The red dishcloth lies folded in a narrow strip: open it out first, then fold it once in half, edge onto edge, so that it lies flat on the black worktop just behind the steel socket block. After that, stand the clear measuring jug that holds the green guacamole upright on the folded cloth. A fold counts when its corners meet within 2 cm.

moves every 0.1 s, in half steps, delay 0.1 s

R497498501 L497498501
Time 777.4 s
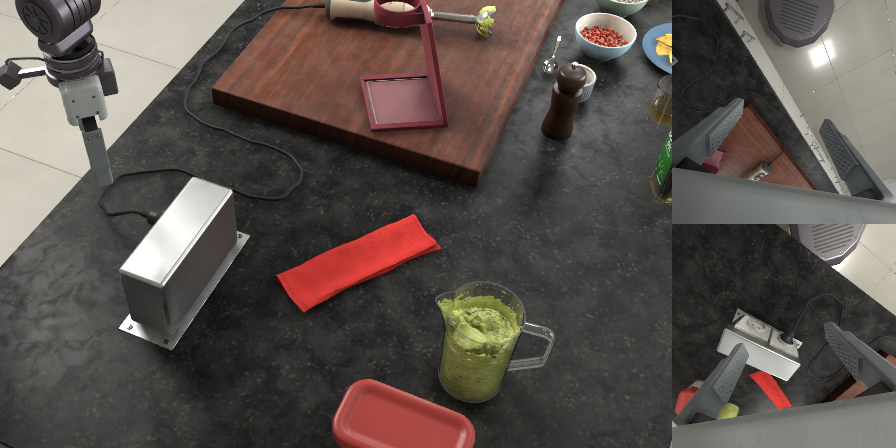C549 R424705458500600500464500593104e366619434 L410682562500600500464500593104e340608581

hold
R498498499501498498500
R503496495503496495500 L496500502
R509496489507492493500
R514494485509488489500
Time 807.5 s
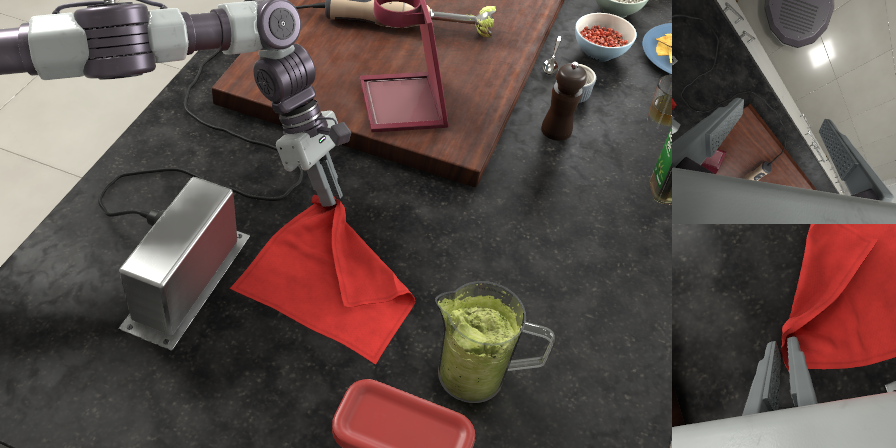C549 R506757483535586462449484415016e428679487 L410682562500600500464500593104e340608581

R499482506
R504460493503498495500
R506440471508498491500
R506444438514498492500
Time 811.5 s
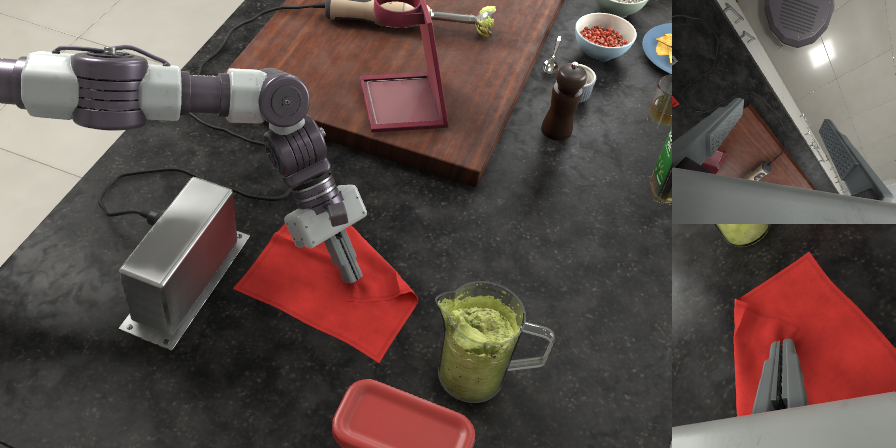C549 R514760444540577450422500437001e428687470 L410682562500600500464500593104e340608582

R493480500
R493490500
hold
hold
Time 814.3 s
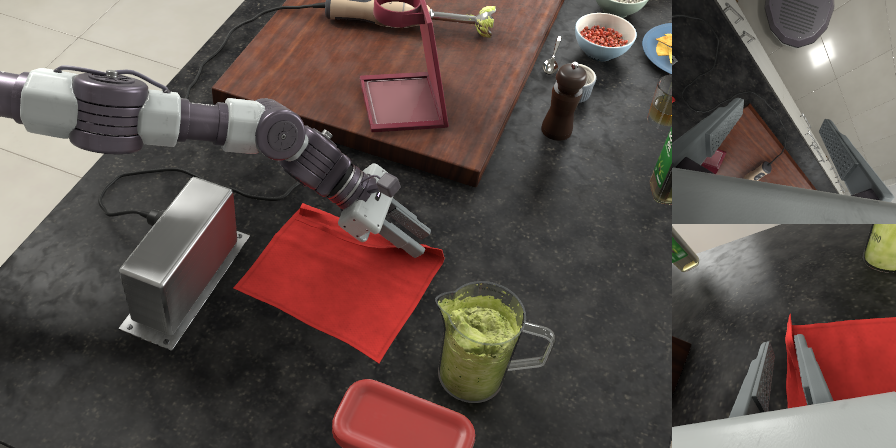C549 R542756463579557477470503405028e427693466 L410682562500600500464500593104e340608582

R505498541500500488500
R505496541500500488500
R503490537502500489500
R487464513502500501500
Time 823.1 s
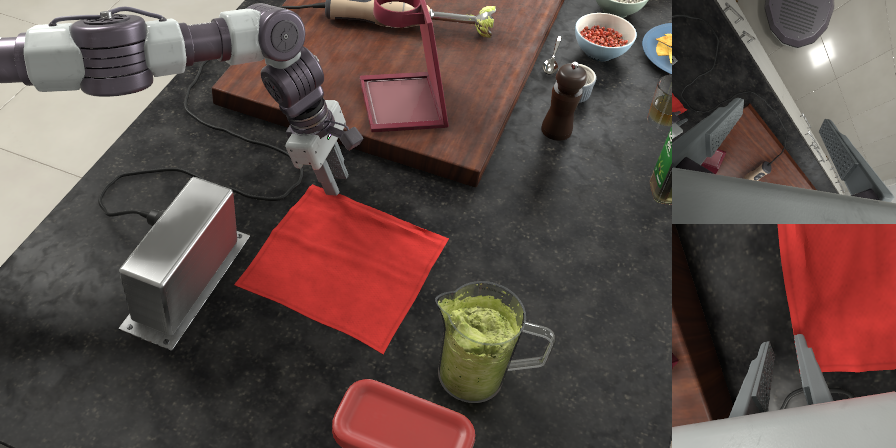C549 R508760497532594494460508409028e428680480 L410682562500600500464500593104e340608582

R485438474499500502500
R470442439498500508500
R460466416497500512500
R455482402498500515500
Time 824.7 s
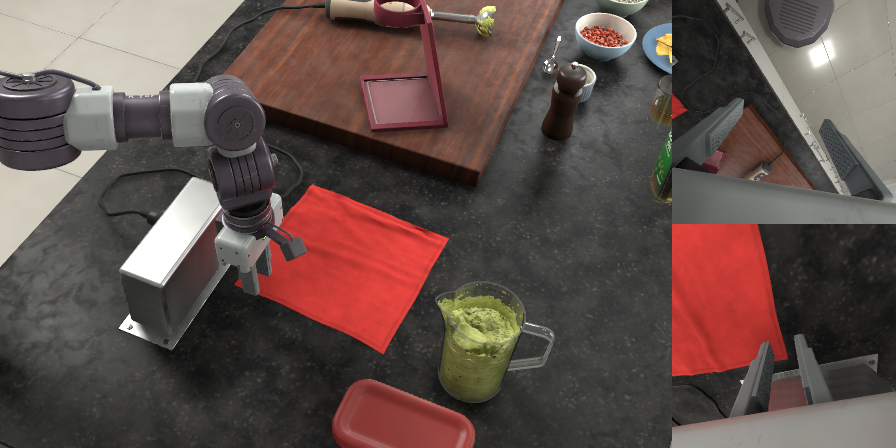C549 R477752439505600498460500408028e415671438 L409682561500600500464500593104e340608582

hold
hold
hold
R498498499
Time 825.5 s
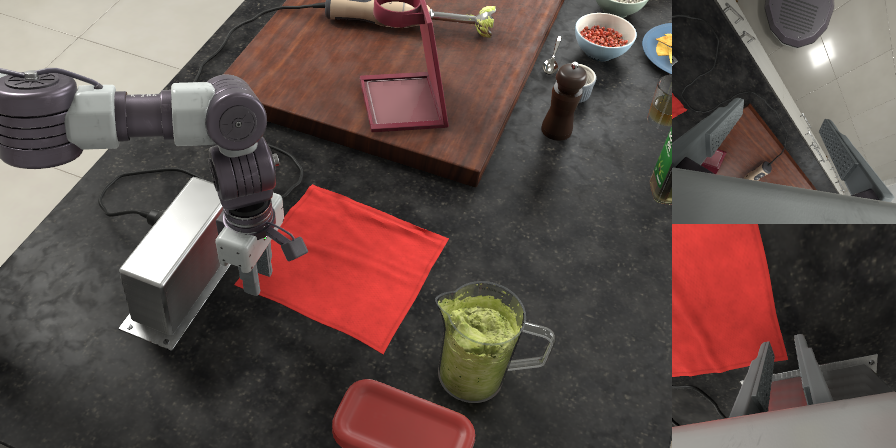C549 R478752439505600498460500408028e415671438 L410682562500600500464500593104e340608582

R488526519501500503500
R488536516501500503500
R492536509
R496530502
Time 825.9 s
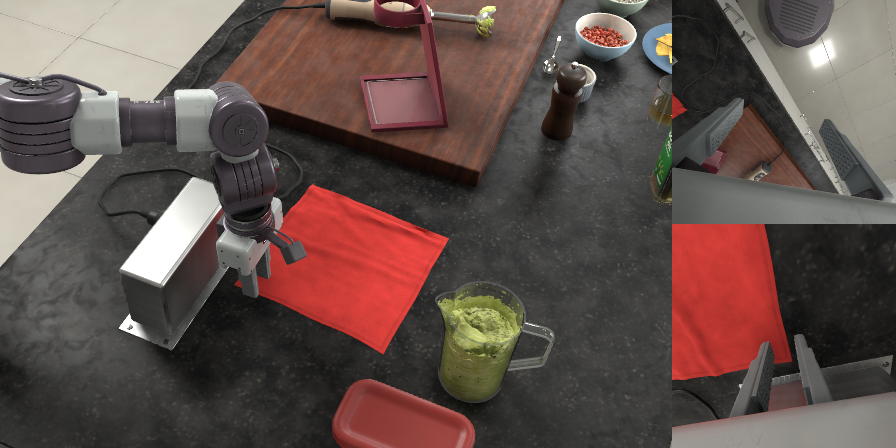C549 R477758442503600498460500409028e416673438 L410682562500600500464500593104e340608582

R497518501500500500494
R497508505
R499502509500500500487
R501502510
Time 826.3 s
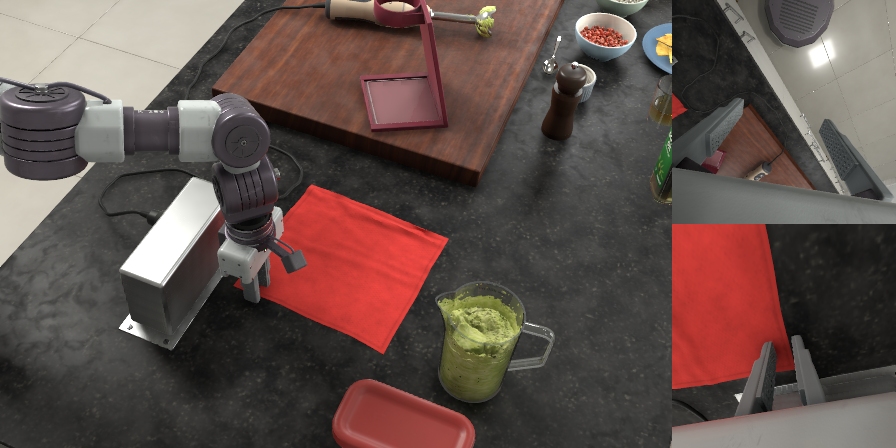C549 R477762442503600498460500409020e416676438 L409682562500600500464500593104e340608582

R501502510500500500483
R502502513
R502502513
R499500509
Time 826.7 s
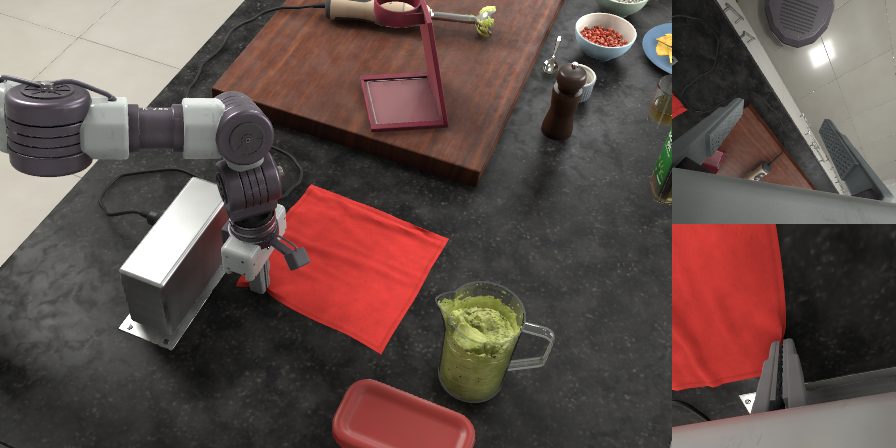C549 R478762444503600498460500409002e417676440 L410682562500600500464500593104e340608582

R499502506
R498500503
R498498503
R496490502
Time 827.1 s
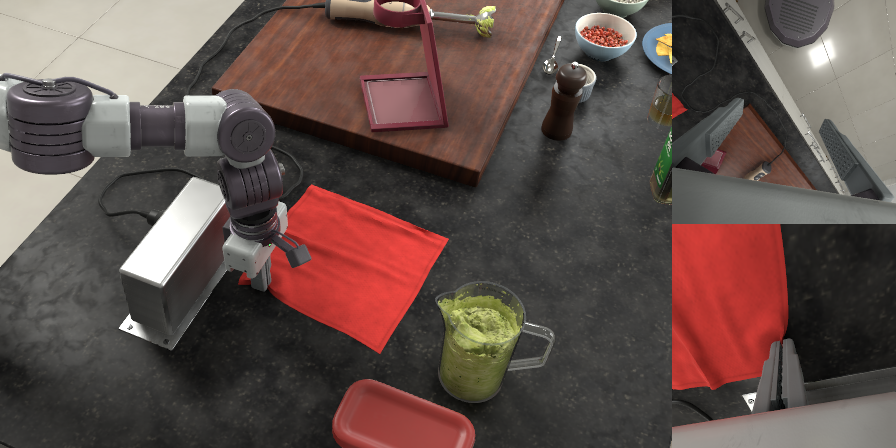C549 R478762445503600498460500409002e418677441 L409682562500600500464500593104e340608582

R496480502
R496480502
hold
hold
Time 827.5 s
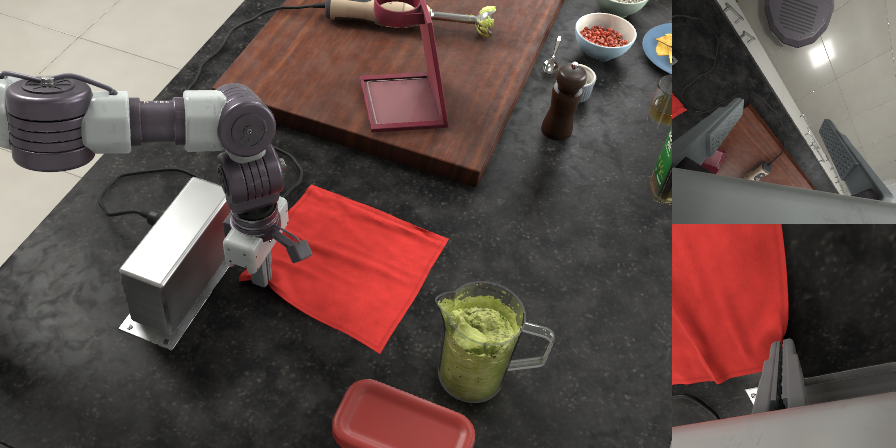C549 R478760445503600499460500408002e418675441 L410682562500600500464500593104e340608582

hold
hold
R507470516496500500500
R515442533491500499500
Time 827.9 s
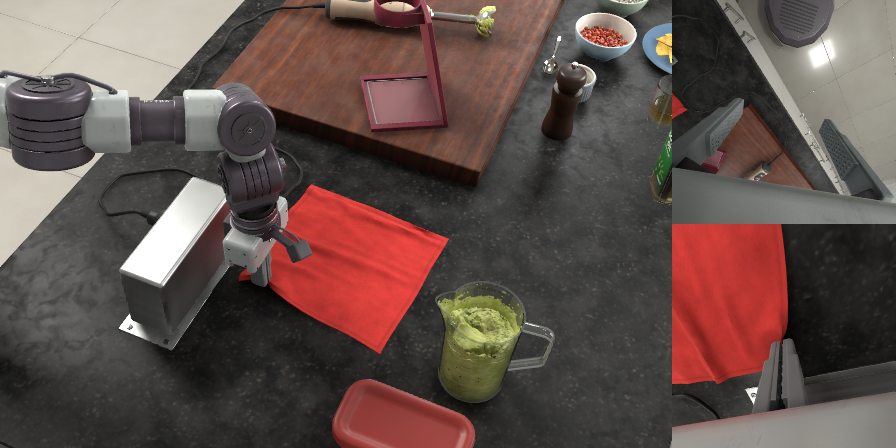C549 R478760445503600498460500409002e418675441 L410682562500600500464500593104e340608582

R524428548487500499500e523456580
R525434551487500499500e525460593
R530436554486500496500
R532444555487500494500
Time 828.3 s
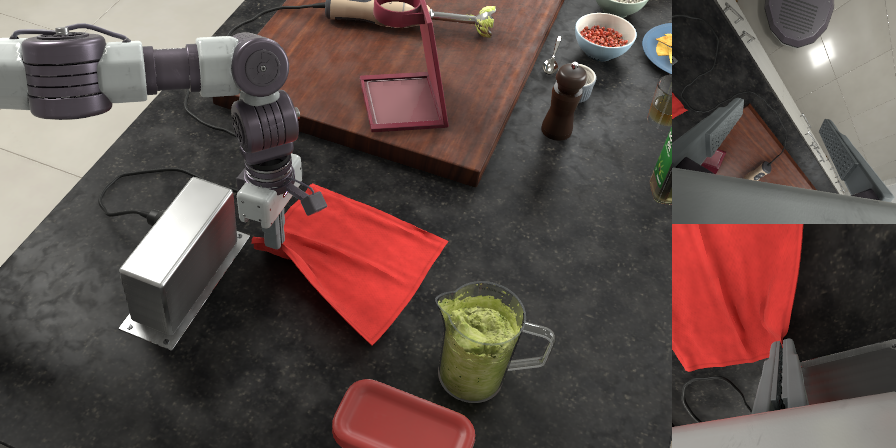C549 R484747454504599491460493409002e421667454 L409682562500600500464500593104e340608582

R535456561487500487500
R539468566487500483500
R539480571488502478500
R538492573488502478500
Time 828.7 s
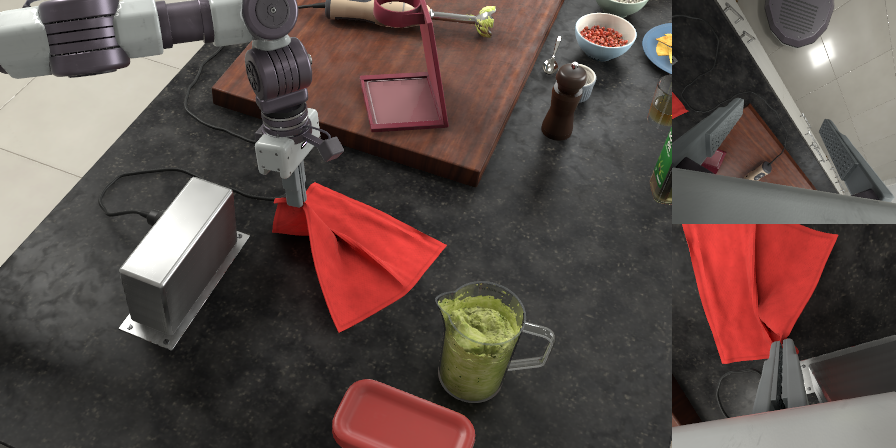C549 R492739466512598482459488410002e424664469 L410682562500600500464500593104e340608582

R534514570489500479500
R533536565490500482500
R527554555491502485500
R523564547491502485500
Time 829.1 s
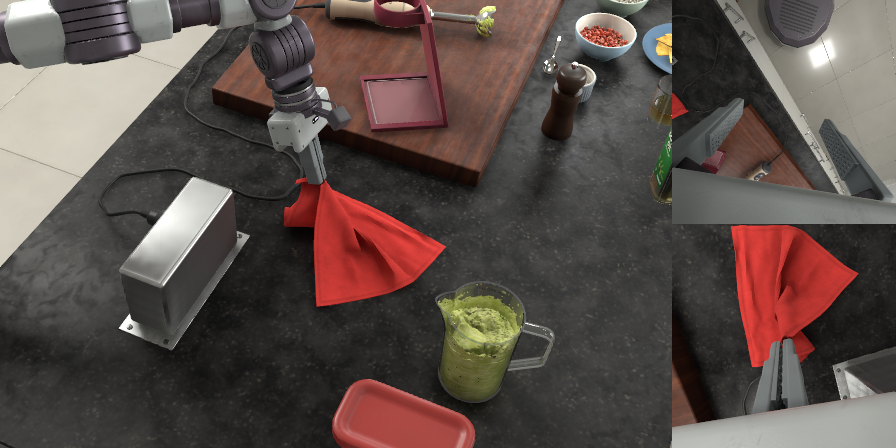C549 R500743480525593474456487411002e426666478 L409682562500600500464500593104e340608582

R517570537490502486500
R510570525493502489526
R502546513505500496500
R493518500516498505500
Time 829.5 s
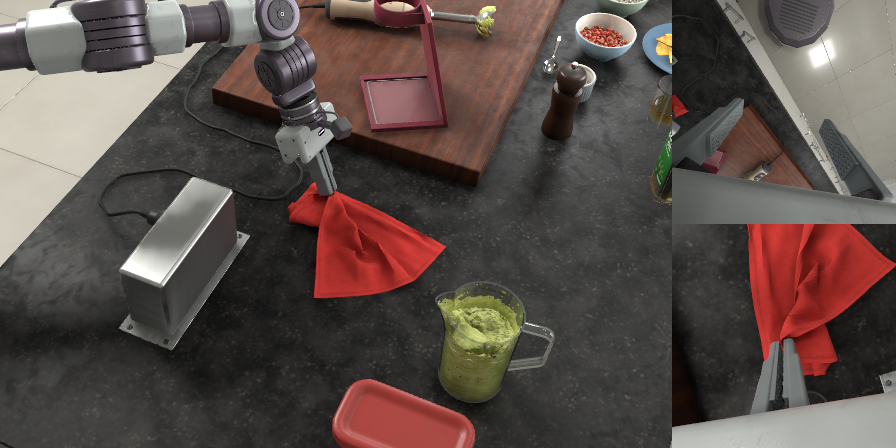C549 R504757487531590468453485413005e428676487 L410682562500600500464500593104e340608581

R489500491523496509500
R486498492524494510500
R488498493526494511500
R491500499524494510500
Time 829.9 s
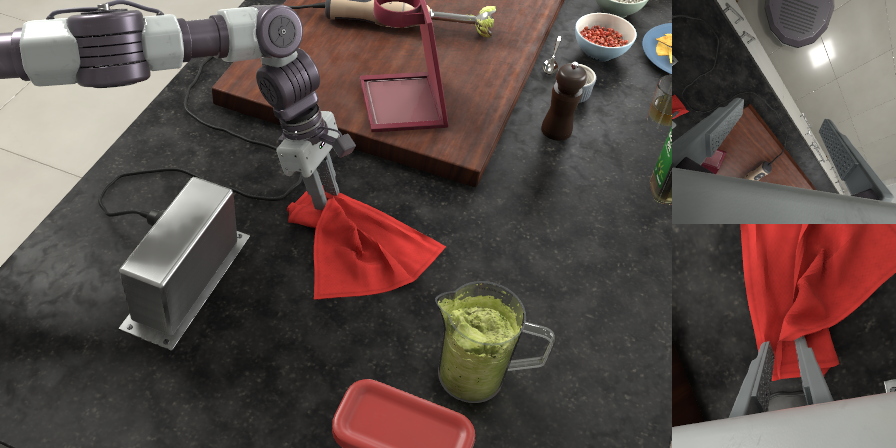C549 R503759485526595483457496410028e428677480 L409682561500600500464500593104e340608581

R499502513516496501500
R507504528507498493500
R510502537502500489500
R512500538501500491500
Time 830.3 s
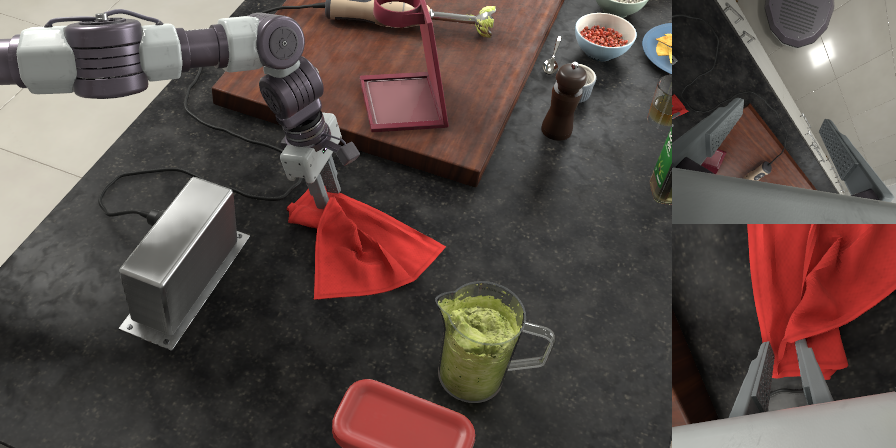C549 R504759488526596493459505409028e428677475 L410682562500600500464500593104e340608582

R514498539501500491500
R512490533502500492500
R506462501500504493500
R501434463495506492500
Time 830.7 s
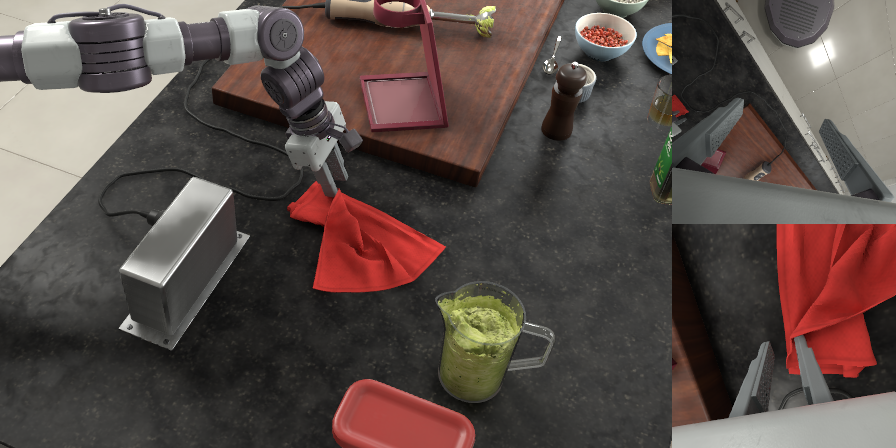C549 R507759495532595494459508409028e428678479 L410682562500600500464500593104e340608582

R497434421490510494500
R492458394489512495503
R494474384487512494500
R496478380486514492500
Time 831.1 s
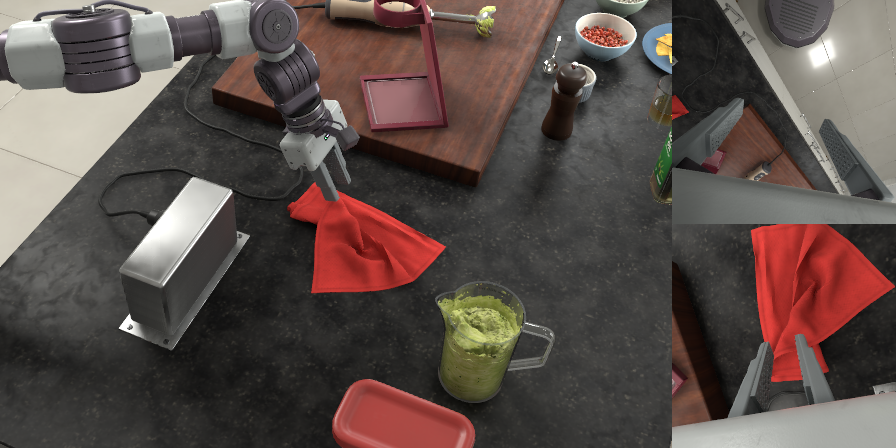C549 R508749482535593487454505411029e426672471 L409682562500600500464500593104e340608581

R501486388484518488500
R505496393483524485500
R508504406483528482500
R509510416484530481503
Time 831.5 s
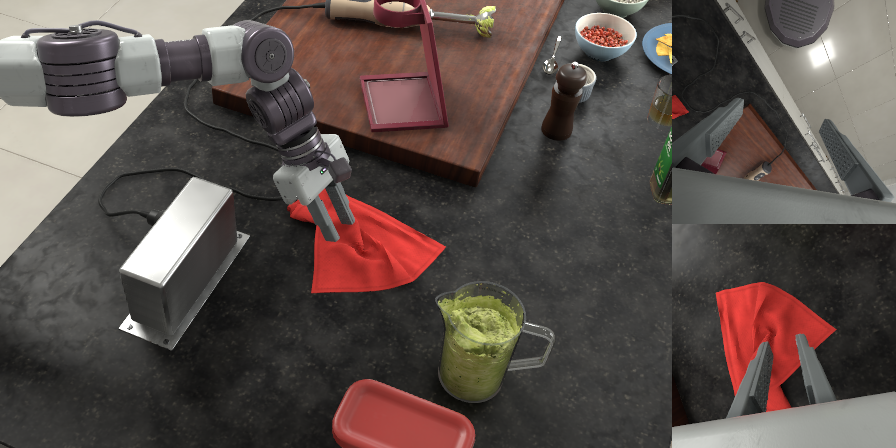C549 R508746459539588473444500417031e424671460 L410682562500600500464500593104e340608582

R511514422482528480500
R508516425484526481500
R503508453490518486500
R498500480
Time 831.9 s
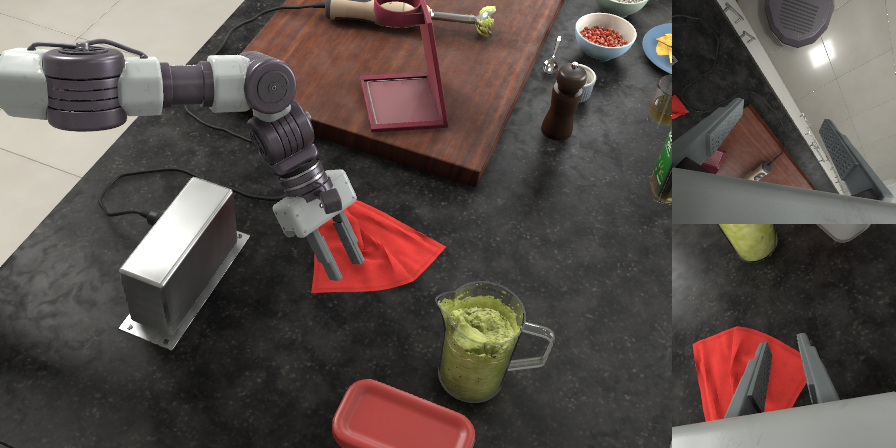C549 R511750440543578454427500432034e424676458 L410682562500600500464500593104e340608582

hold
hold
hold
hold
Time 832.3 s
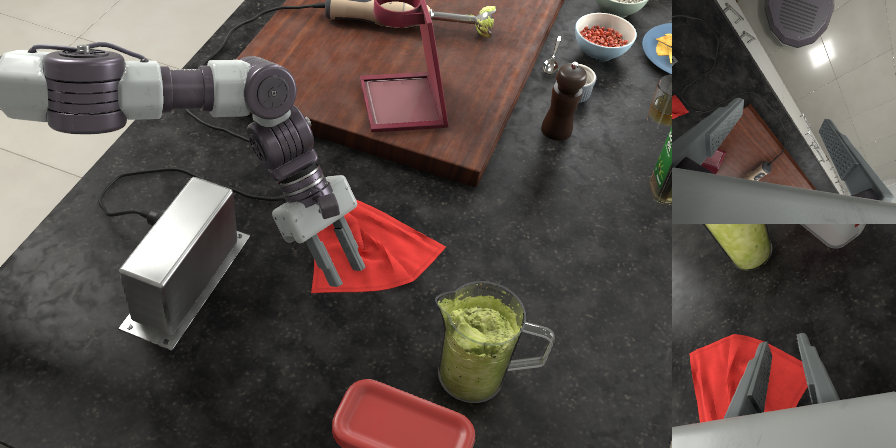C549 R511750439543577453426500433034e424677458 L409682562500600500464500593104e340608582

hold
R481506516506506506500
R462512531514512511496
R451516541517516515500
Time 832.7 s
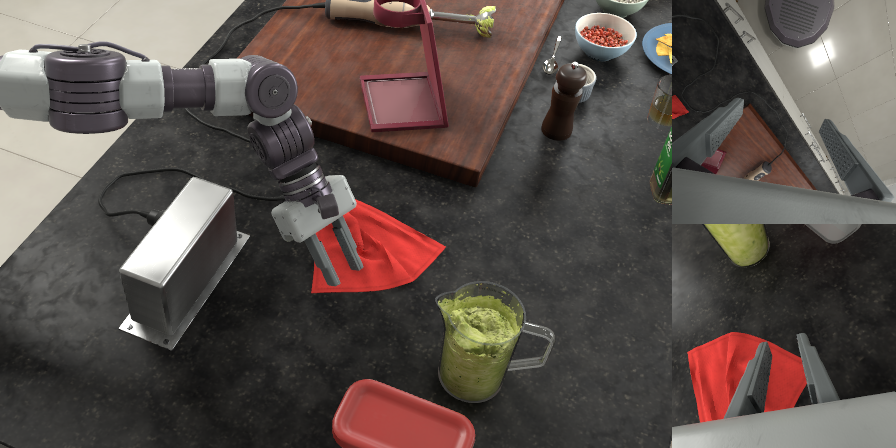C549 R510751441540579454424500435034e425677458 L410682562500600500464500593104e340608582

R454516537517516515500
R466528528513512510500
R480538513
R489534503503502502500
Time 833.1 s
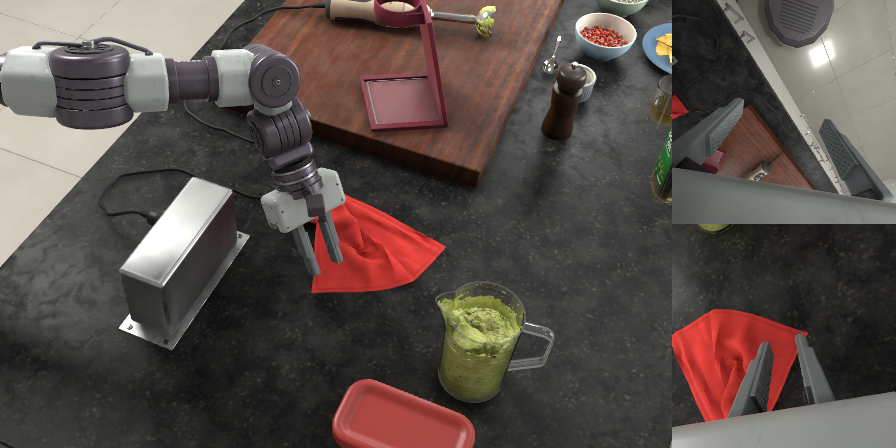C549 R502756448530586459419500442030e426678461 L409682562500600500464500593104e340608582

R494522501502500501492
R500508504500500500500
R501502506500500500484
R504502505
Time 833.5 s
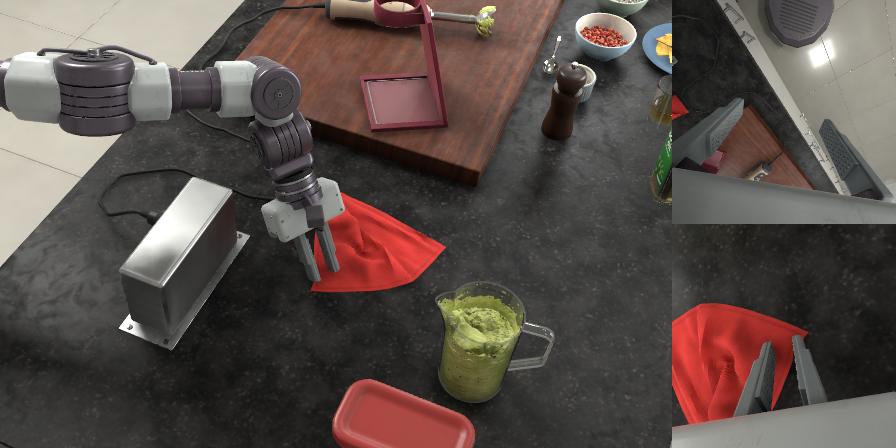C549 R503760448529587459418500442019e426681462 L409682562500600500464500593104e340608582

R506500506500500500493
R506500506498500499493
R506500506
R504500505500500500495
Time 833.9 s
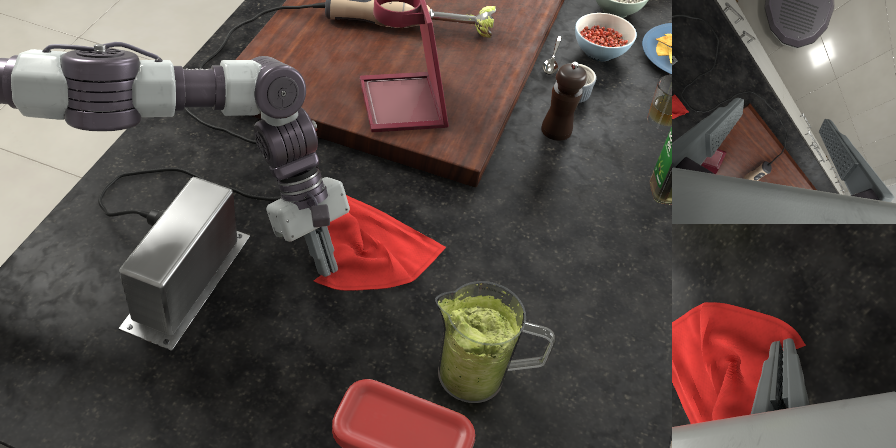C549 R504761449529586459418500442003e427682466 L410682562500600500464500593104e340608582

R501500506
hold
R496496502
R496488500
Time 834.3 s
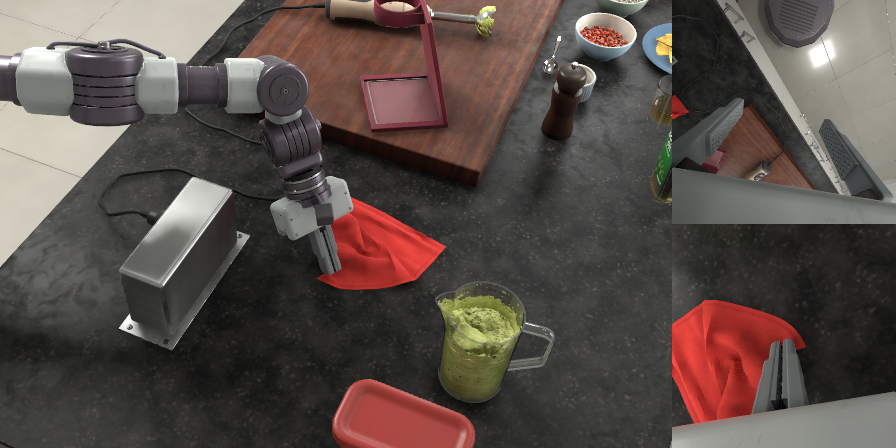C549 R505761449529587459418500442002e428684469 L409682562500600500464500593104e340608582

R496478500
R494480501
hold
hold
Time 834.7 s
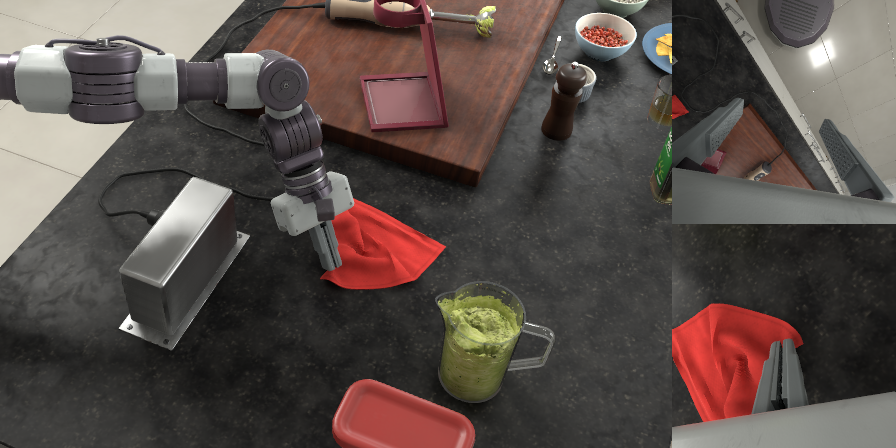C549 R506758449529587459418500442002e427682469 L410682562500600500464500593104e340608582

hold
hold
R497494475497490498500
R498488447496482495500
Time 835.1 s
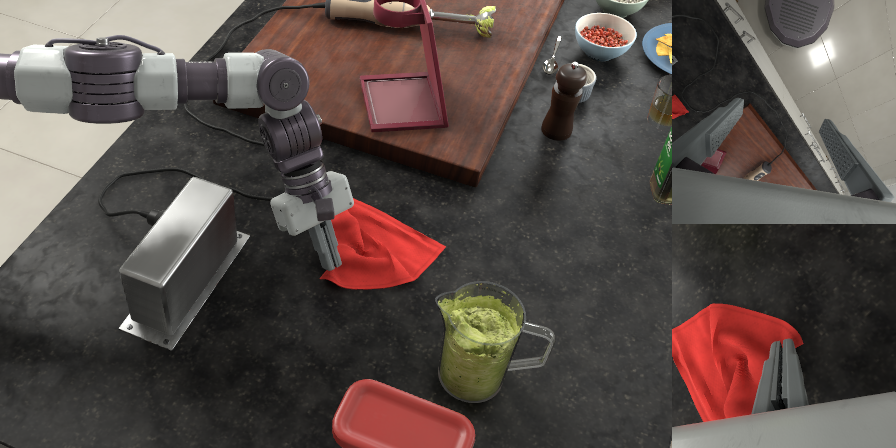C549 R506758449529587459419500442002e427682469 L410682562500600500464500593104e340608582

R497486428497476493500
R499488429497476493500
R500488432496476495500
R504488437496476495500e473506434
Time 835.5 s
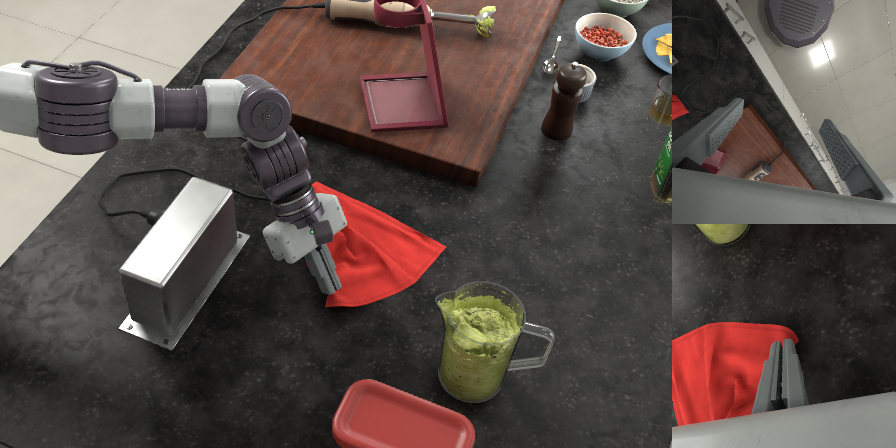C549 R506756437537584462427501431002e423679452 L409682561500600500464500593104e340608582

R516488439496476495500e478514451
R530492443494476494500
R541494448495476492500
R547498451495476492500
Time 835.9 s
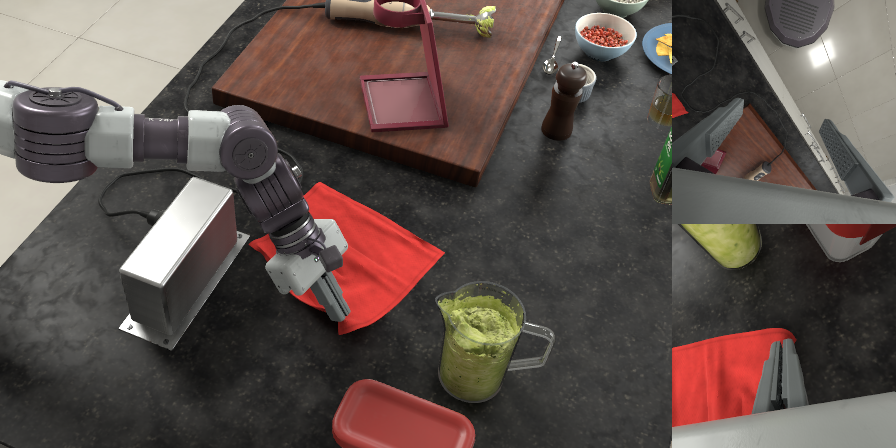C549 R511755423547582467442500419002e418680441 L409682562500600500464500593104e340608582

R546506453495476490500
R541514460491476488526
R527510479495484490500
R512500503
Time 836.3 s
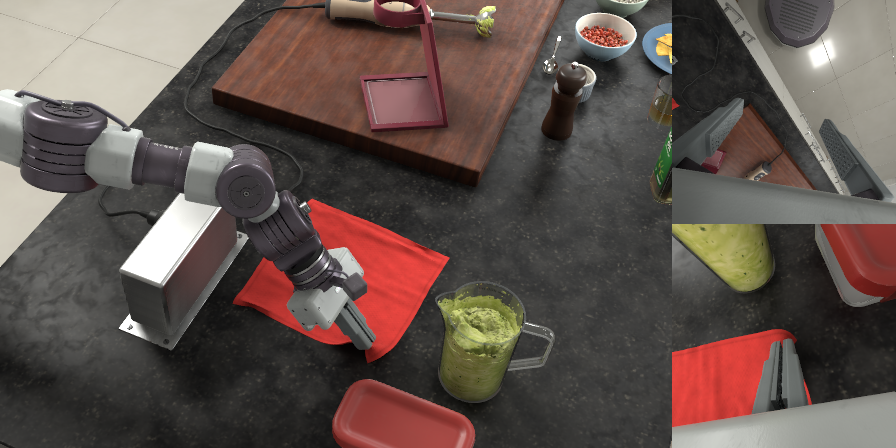C549 R520757414556577472455500411004e419685442 L410682562500600500464500593104e340608582

R504494521
R497494520
R490498501
R484502481
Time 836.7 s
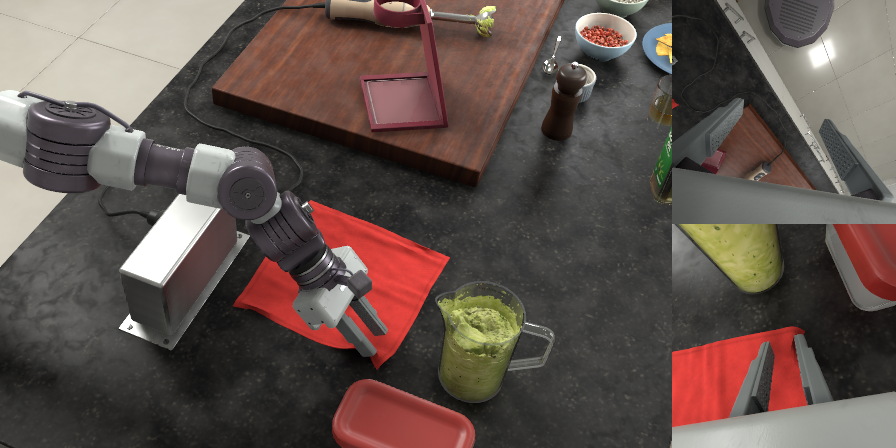C549 R522757416558577472457500410028e420686443 L409682562500600500464500593104e340608582

R481504467499500502500
R481502467501500503500
R479500469
R478492475501500503500
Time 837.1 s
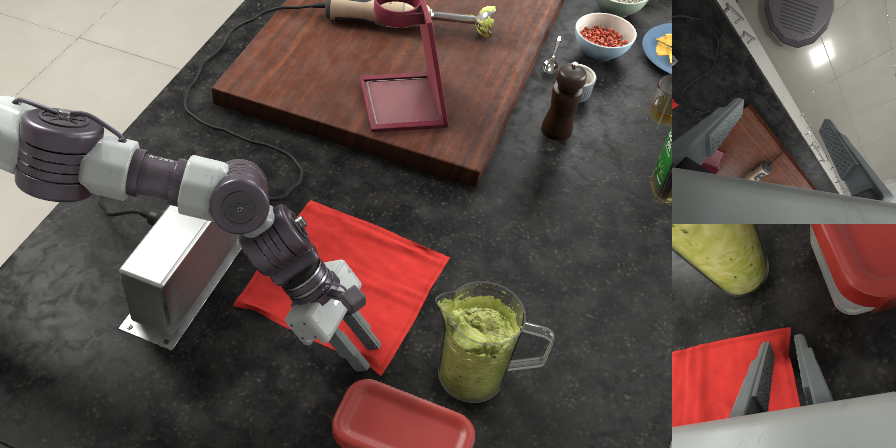C549 R519758410557577473456500410028e418687440 L410682561500600500464500593104e340608582

R474464496503500507500
R469436521505498510500
R454438552509498520500
R437460572510498525503
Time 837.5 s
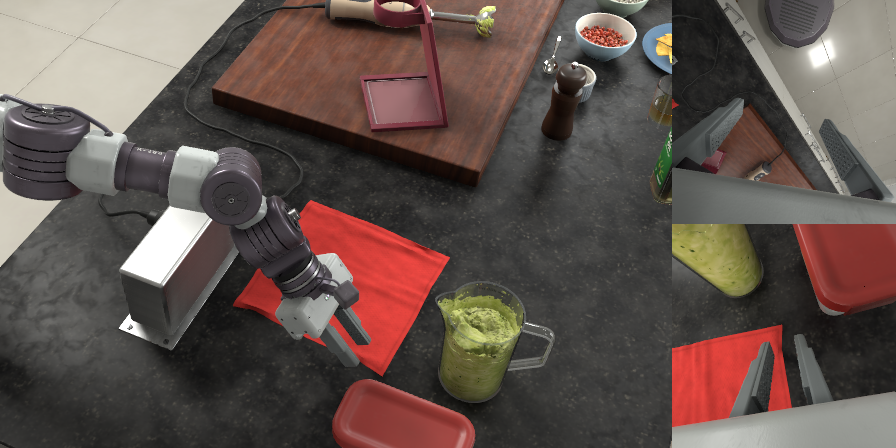C549 R514751410553581475457500410028e416682436 L410682562500600500464500593104e340608582

R428476582513498529500
R426482581514496530500
R432492580514498530500
R436504578513498532500
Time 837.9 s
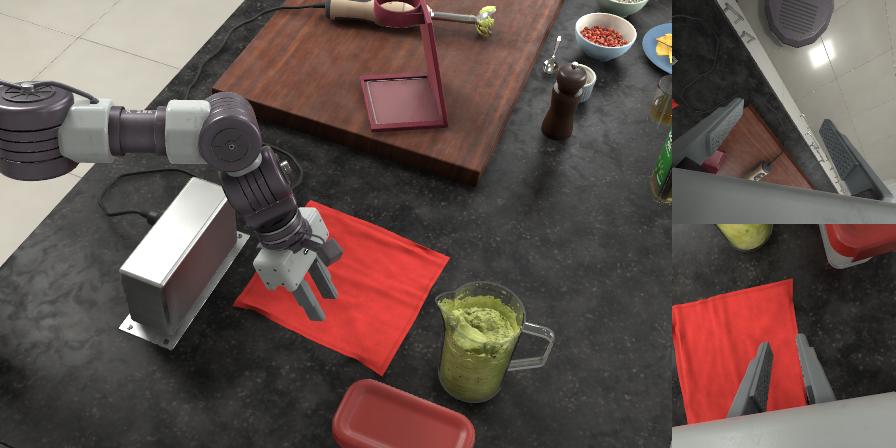C549 R503746424539590482459500409031e414674436 L409682562500600500464500593104e340608582

R437514576514500534500
R439518573514500534500
R440520571515500533500e529502563
R443518566514500530500e526502561
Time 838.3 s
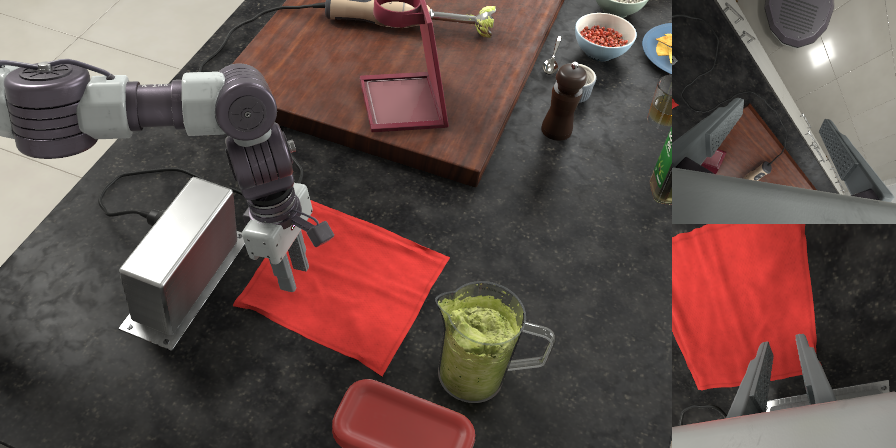C549 R490749440516598493459500409031e418672443 L410682562500600500464500593104e340608582

R461510544509500520500
hold
hold
hold
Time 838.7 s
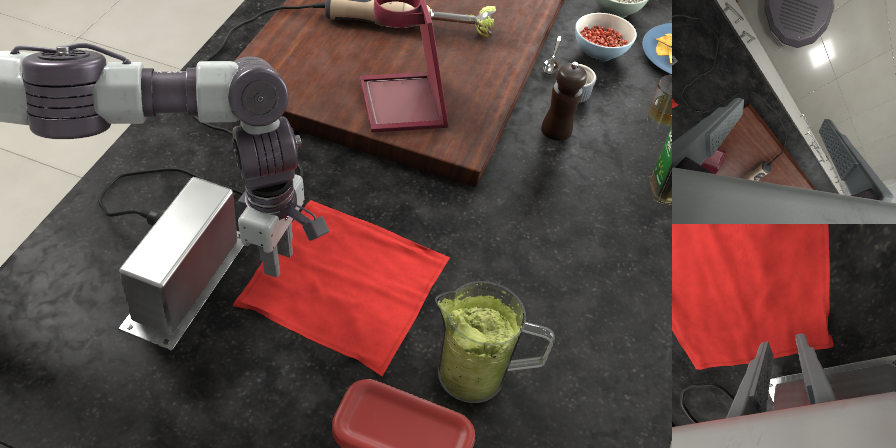C549 R485751447505600498460500409031e421672450 L410682562500600500464500593104e340608582

hold
hold
hold
R493498503
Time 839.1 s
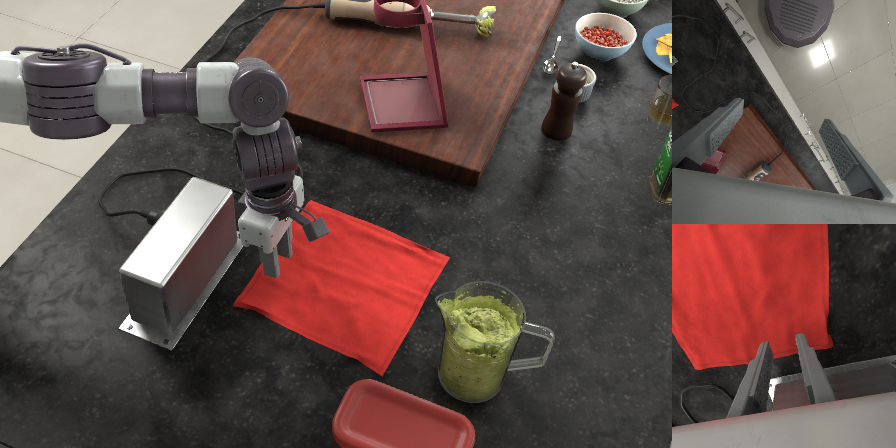C549 R485751447505600498460500409031e421672451 L410682562500600500464500593104e340608582

hold
hold
R494498501
hold
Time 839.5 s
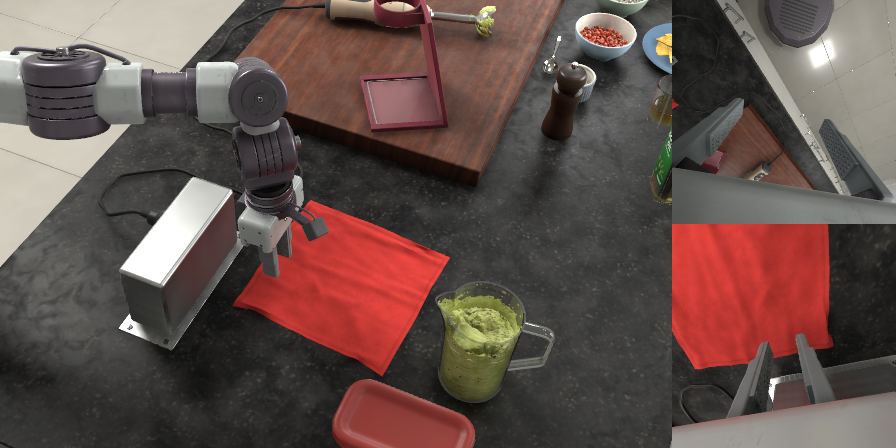C549 R484751447505600498460500409031e421672450 L410682562500600500464500593104e340608582

hold
R494504475498502499500
R494510449498506496500
R494514430498506496500
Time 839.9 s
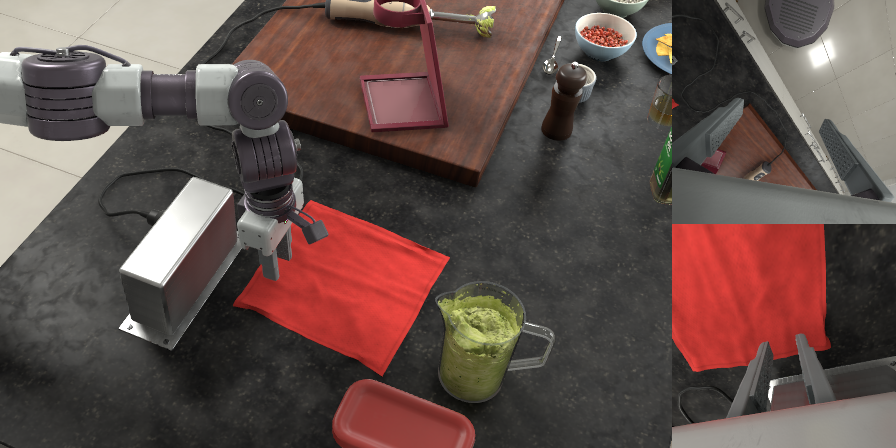C549 R484752444505600497459500409031e421672450 L410682562500600500464500593104e340608582

R493518435499506497500
R494528449499504497500
R496538469
R496534488499500497500
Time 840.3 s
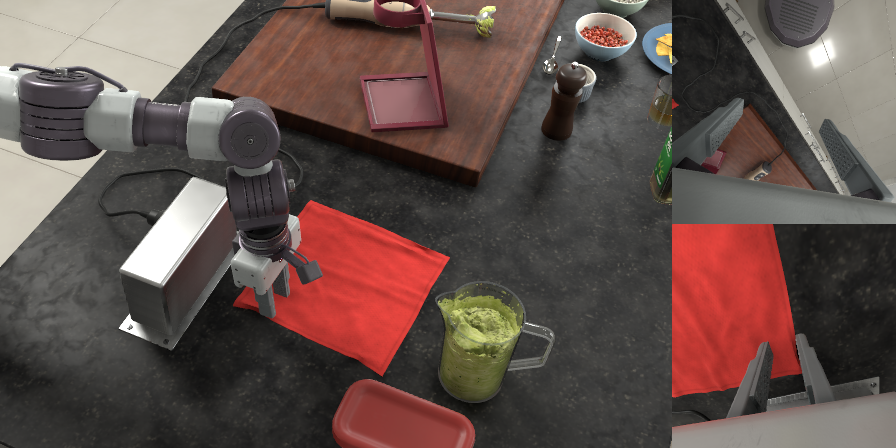C549 R484757432507600497455500410031e420676446 L410682562500600500464500593104e340608582

R497522498499502497491
R497508505
R498504508498500499483
R500504512
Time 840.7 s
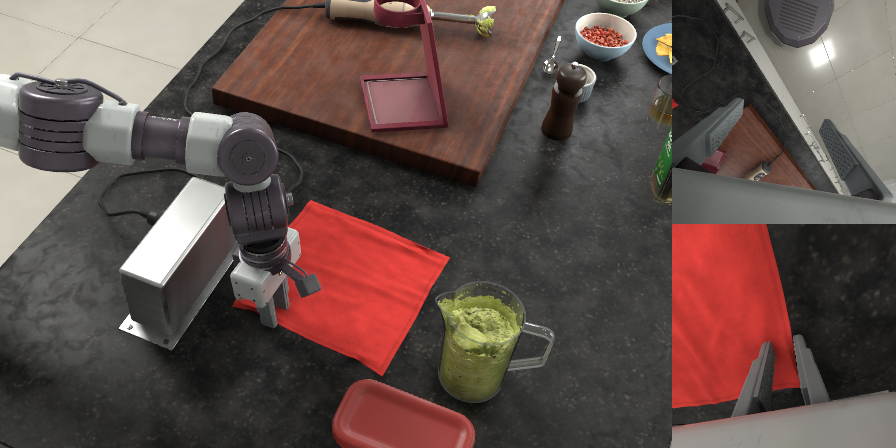C549 R484762431508600496455500411021e419679444 L409682562500600500464500593104e340608582

R500502512500500500491
R500502512500500500494
R501502510
R499502509
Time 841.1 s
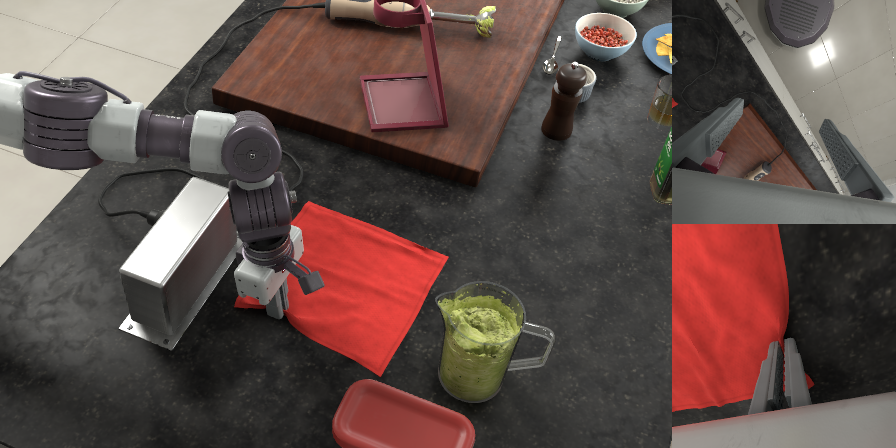C549 R485762433508600496455500411006e420679445 L410682562500600500464500593104e340609582

R498502508
hold
R498498503
R496490502
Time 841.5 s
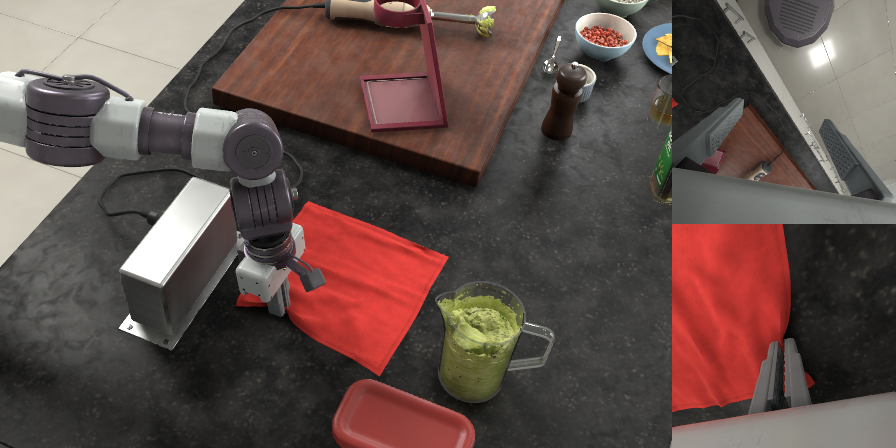C549 R486762434508600496455500411006e421680447 L409682562500600500464500593104e340608582

R496482502
R493482503
R493488503
hold
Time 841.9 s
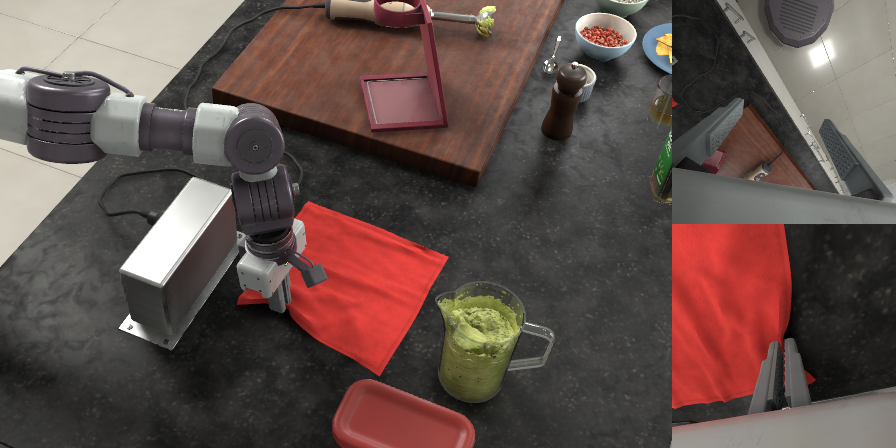C549 R486760434508600496455500411006e421678447 L410682562500600500464500593104e340609582

hold
hold
R494498501
hold
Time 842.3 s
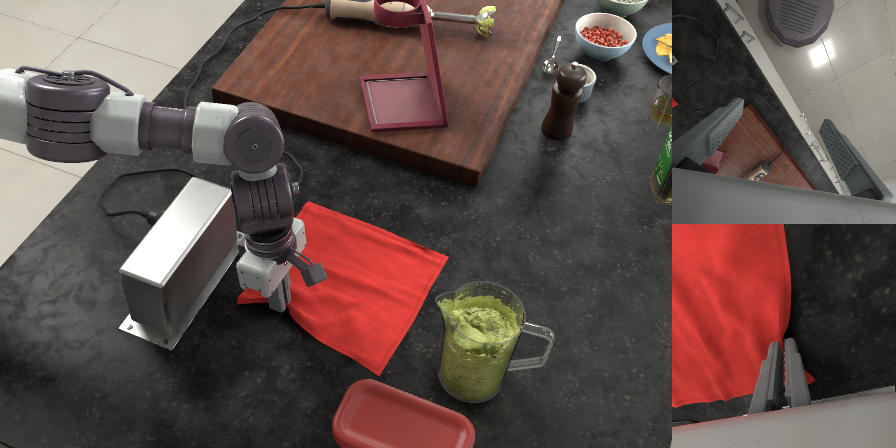C549 R486760434508600496455500411006e421678447 L410682562500600500464500593104e340608582

hold
hold
R505466515495500497500
R515436528490500494500
